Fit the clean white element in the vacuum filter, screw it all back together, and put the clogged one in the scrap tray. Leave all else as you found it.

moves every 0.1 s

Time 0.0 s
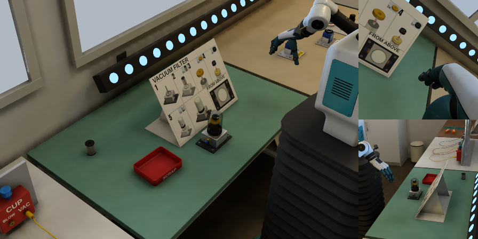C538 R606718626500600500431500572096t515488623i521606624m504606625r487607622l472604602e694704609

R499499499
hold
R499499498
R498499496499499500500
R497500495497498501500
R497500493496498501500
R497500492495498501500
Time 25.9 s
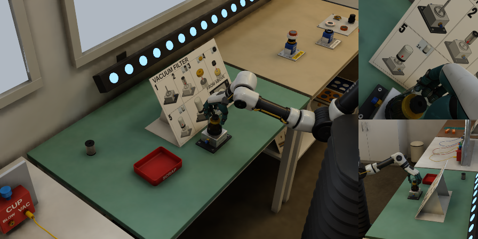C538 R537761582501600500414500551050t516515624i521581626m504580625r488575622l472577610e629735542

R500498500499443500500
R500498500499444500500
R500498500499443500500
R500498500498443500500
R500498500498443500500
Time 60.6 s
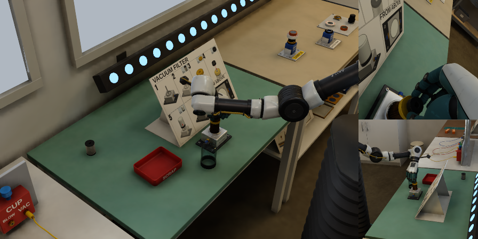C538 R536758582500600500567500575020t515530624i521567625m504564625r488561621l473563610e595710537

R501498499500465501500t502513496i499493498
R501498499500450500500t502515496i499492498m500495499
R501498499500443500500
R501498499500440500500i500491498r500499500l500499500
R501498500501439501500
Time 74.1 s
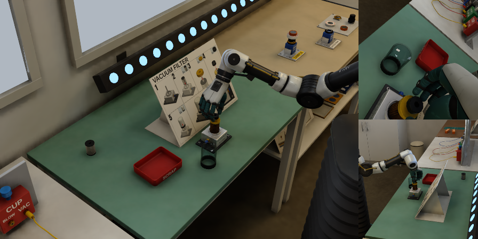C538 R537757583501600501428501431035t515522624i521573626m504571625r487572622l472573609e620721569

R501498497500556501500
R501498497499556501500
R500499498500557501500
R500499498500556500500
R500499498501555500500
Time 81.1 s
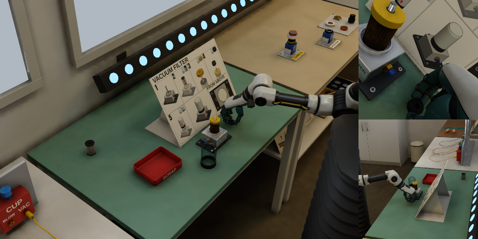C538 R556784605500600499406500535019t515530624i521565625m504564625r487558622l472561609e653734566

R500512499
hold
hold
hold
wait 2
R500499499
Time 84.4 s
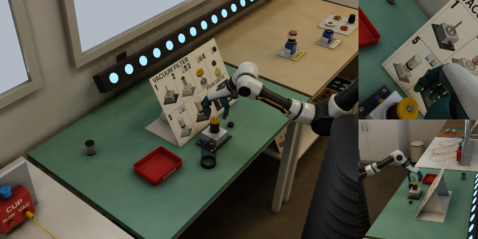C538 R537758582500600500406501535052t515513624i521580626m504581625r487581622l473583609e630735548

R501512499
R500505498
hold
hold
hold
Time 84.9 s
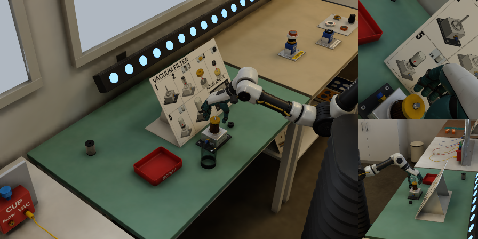C538 R537761582500600500406500535052t515513624i521580626m504581625r487581622l473583609e631735547

Rt500512500i500488500m500488500r500488500l500488500
hold
Rt500502500i500499500m500499500r500494500l500494500
Rt501504499i499499499m500501499r500497500l500497500
Rt501509498i499496498m501501499
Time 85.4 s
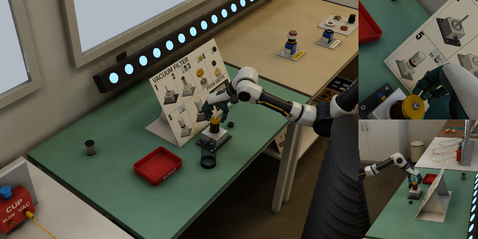C538 R537761582500600500406500535039t515520624i521574626m504575625r487571622l472573609e631735547

Rt501516497i499491498m501495499
Rt501509499i500494499m500497500r500497500l500498500
Ri500494499r500498500
R500492499i500493499
R501481499m500498499r500499500l500499500
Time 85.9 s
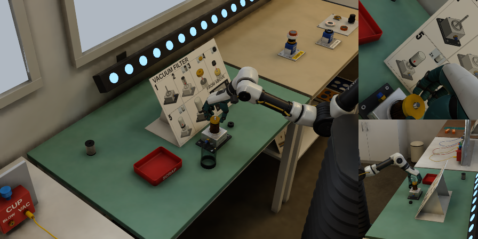C538 R537761582500600499406500535034t515524624i521573625m504572625r487568622l472570609e631735547

R505471501t500508498i500492499l500499500
R513465503
R525478507
R539504512t501510498m500498500r500499500l500499500
R550526516500500500500t501511498i499492499
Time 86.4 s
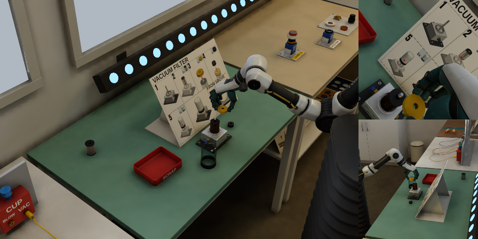C538 R546752585500600500407500535033t514523624i522572625m504572624r487567622l472569609e638736554

R553535517t502512498m500497500
R551536517
R550536516t501509498
R545534514
R535532511
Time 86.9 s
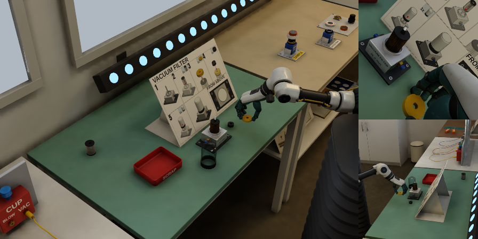C538 R573770594500600500406500535033t515524624i521572626m504571625r487566622l472568609e673732570

R521531507
R510531503
R502528500
R499521499
R499512499
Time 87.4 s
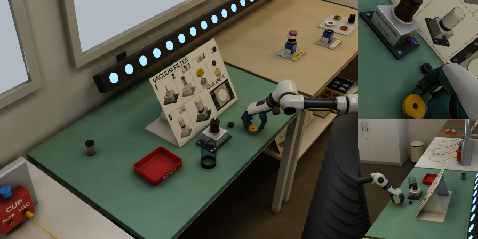C538 R578785596500600500407500536033t515523624i521572626m504571625r487566622l472568609e678732567

R500504499
hold
hold
Rt500505499i500496499m500499499
Rt500499500i500499500m500499500
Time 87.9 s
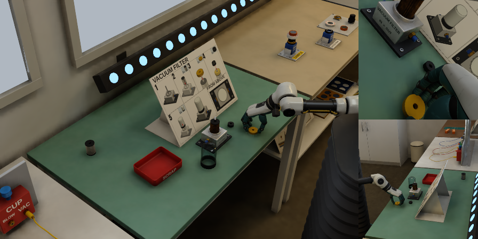C538 R578787596500600500407500536034t515523624i521572626m503571625r487566622l472568609e678732566

Rt500498500i500502500m500502500r500502500l500502500
Rt500497500i500504500m500504500r500504500l500504500
hold
Rm500502500r500503500l500503500
Ri499500500r500506500l500506500
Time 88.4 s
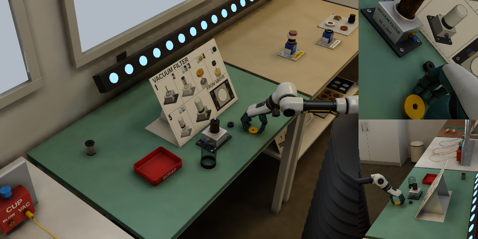C538 R578787596500600500407500536041t514520624i521576626m503575625r487570622l472572609e678732566

Ri500499499
R499493499t501494500i500504499m500505500r500510500l500509500
R499483499i500505500l500507500
R498471499
R495461498
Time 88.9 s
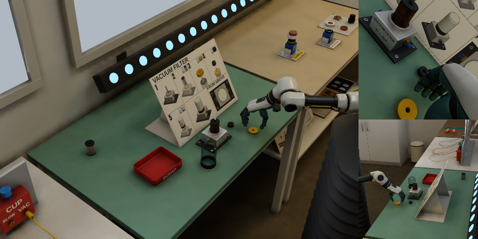C538 R578779596499600500407499536051t515514624i521581625m503580625r487581622l472583609e679731569

R488457495i500499500m501500500r500499500l500499500
R481457493r500499500
R471460489
R460464485
R450467481
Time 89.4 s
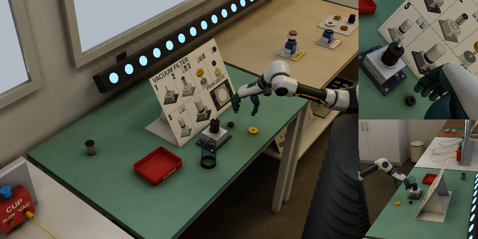C538 R564759591499600500407500536051t515514624i521579625m504580625r487580622l472582609e665733569

R445473480
R444477480
R449483481
R460495485
R476514490
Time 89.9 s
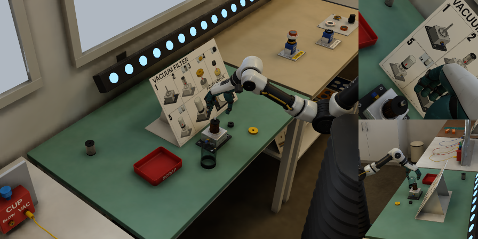C538 R539752583500600499406500535051t515514624i521579625m504580625r487580622l472582609e631734550

R489527495
R497531498
R500526499
R502520499
R501512498
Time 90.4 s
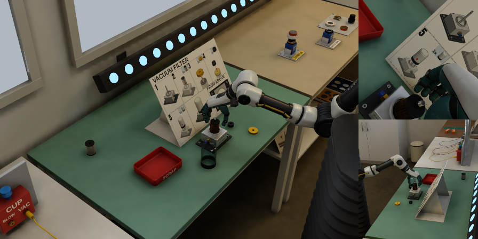C538 R537766582500600500406500535051t515514624i521579625m504580625r487580622l472582609e632736547

hold
hold
hold
Rt500512500i500488500m500489500r500488500l500488500
hold
Rt500511500i500489500m500489500r500489500
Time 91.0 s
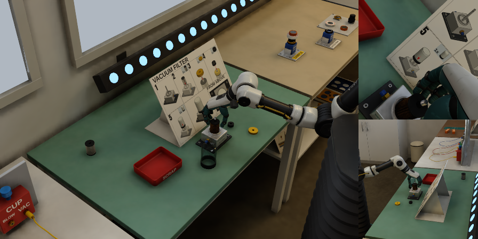C538 R537766582500600500407500536035t515522624i521571626m504572625r487571622l472573609e632736546

Rt500502500i500499500m500501500r500497500
Rt500506499i500497499m500502500
Rt501512497i500494498m500500499
R501492499
R501480499t501513497i499490498m500495499r500496500l500497500
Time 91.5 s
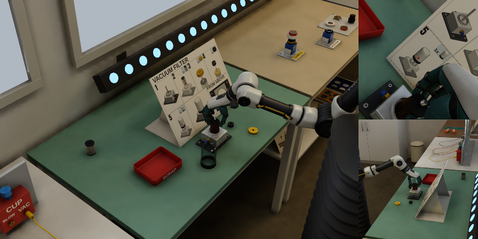C538 R537766582500600500407500536030t515526624i521571625m504571625r487568622l472570609e632736546

R500466499i499489498
R500457499m500495499
R501451503501497500500t501513497
R503451508500492500500t501514497i500489497
R505458514500488499500t501515496
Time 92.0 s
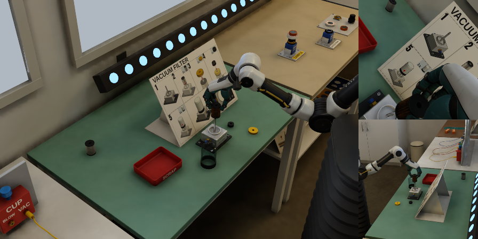C538 R537745583499600500405499531030t515525624i521570626m504570625r487564622l472567609e627732552

R506469517500485500500
R505482513500488500500
R503491506
R501496500500498500500
hold
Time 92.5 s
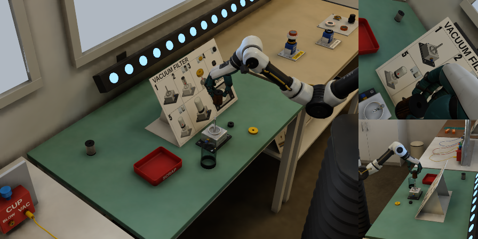C538 R539737589500600500401500515029t515525624i522570625m504570625r487564622l472567609e628728564

R500498498500500500500
B502501501
B506505503
B513511505
B521518508
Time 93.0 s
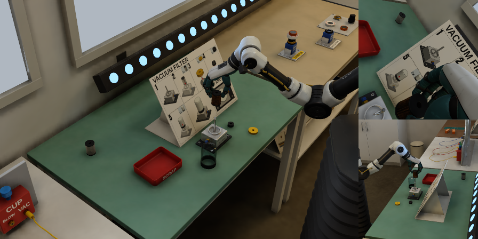C538 R536736587499600500401499515029t515525624i522570625m504570625r487564622l472567609e624728562

B528524511
B533529513
B539534515
B543537517
B547540519
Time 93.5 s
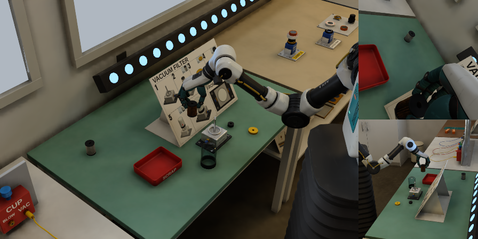C538 R511737568500600500400500510029t515525624i522570625m504570625r487564622l472567609e600728548

Rt503515497 B548542520
B550544520
B549543520
B549542520
B547541519
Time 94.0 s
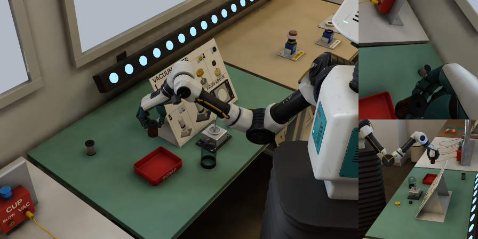C538 R475737540500600500400500503029t516526624i522570625m504570625r487564622l472567609e567728527

B544538518
B539534516
B534530514
B528524511
Rt500515496 B522518509
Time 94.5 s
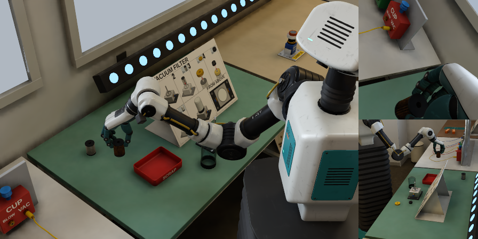C538 R450737517500600500400500497029t516526624i522570625m504570625r487564622l472567609e543728509

B516513506
B508507503
hold
hold
hold
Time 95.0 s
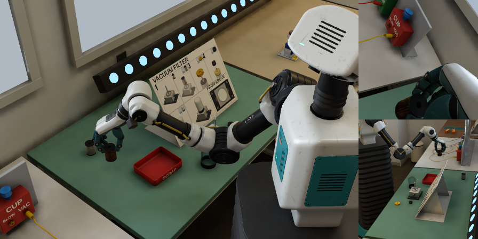C538 R446737512500600500400500496029t515526624i522570625m504570625r487564622l472567609e538728506

hold
hold
hold
hold
hold
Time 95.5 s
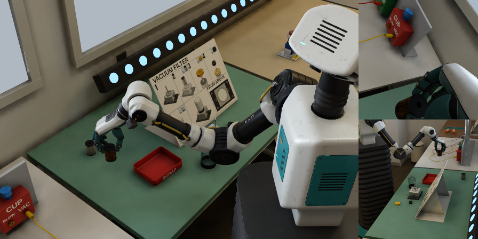C538 R446737512500600500400500496029t515526624i522570625m504570625r487564622l472567609e538728505

hold
R501500499
R501506498e500507502
R501513498e500515502
R501521499e500522503
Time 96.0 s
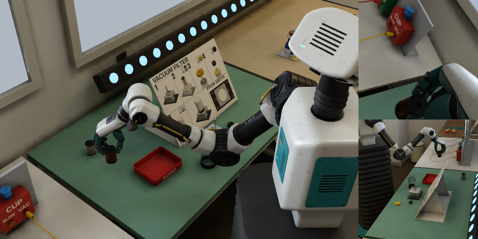C538 R446740512500600500400500496029t515526624i522570625m504570625r487564622l472567609e538731505

R501525499e501524503
R501525499500500500500e501524503
R501521499e500523503
R500517499e498522504
R501519499e499523504
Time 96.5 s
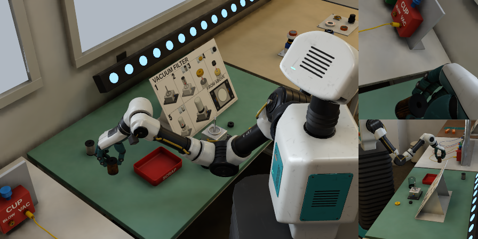C538 R446753512500600500400500496029t515526624i522570625m504570625r487564622l472567609e538744505

R501521499e499523504
R501521499e500523504
R501519499t502515496i498489498e499522504
R501518499e499522505
R501518499e499522505
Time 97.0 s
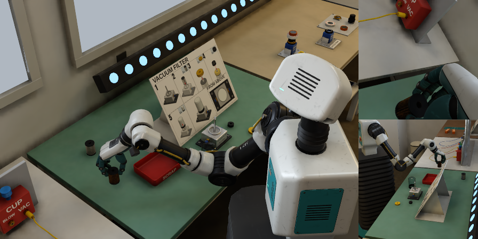C538 R446765512500600500400500496029t516526624i520571626m504570625r487564622l472567609e538756506

R501517499e498522505
R501511499e496520506
Re497513506
hold
hold
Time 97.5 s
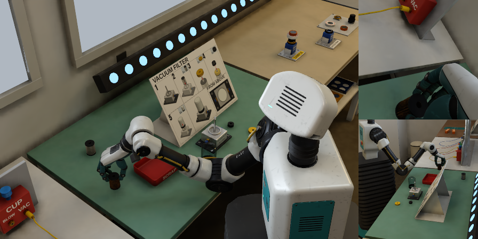C538 R446770512500600500400500496029t516526624i520571626m504570625r487564622l472567609e537764508

hold
hold
R501500500500501500500
R507497507500507500500
R516493516500515500500
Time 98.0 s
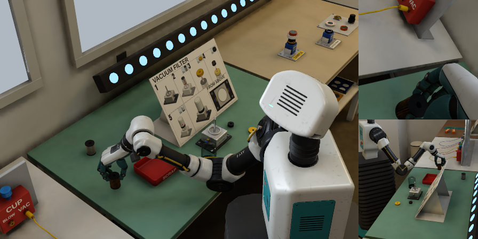C538 R447770513500600500400500500029t516526624i520571626m504570625r487564622l472567609e538764509

R528488528501525499500
R537486536501533499500
R542484539500538499500t500514496i500488497
R543484538500540499500
R546482536501541500500
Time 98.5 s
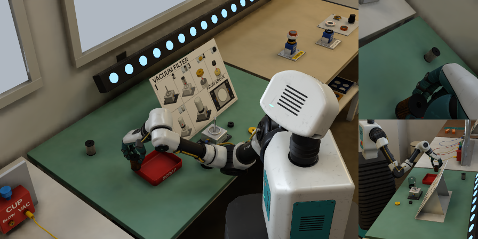C538 R465763531501600500416501555029t515525624i520570626m504570625r487564622l472567609e551760525

R547484531501538500500
R540494523501530501500
R527507514500520500500
R513516506500510499500
R503517501500504499500
